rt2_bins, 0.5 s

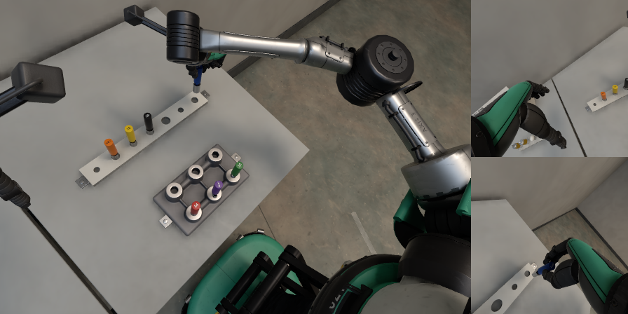R 622 -196 149, 1 -2 -100, 30 -95 2, 9, tips 15 36 124, 24 59 125, 6 61 125, -10 43 56, -22 41 51. L 587 201 316, 0 0 -100, -100 0 0, 96, tips 15 12 123, 21 -106 124, 4 -106 125, -13 -107 122, -28 -104 102. Camera 344 137 664, 12 -41 -90, -73 -65 20

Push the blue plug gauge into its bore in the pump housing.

0 109 146 137 129 127 189 254 128 128 128 128 128 128 128 128 128 128 128 128 128 128 128 128 128 128 128 128 128 0 128 128 128 128 128 128 128 128 128 128 128 128 128 128 128
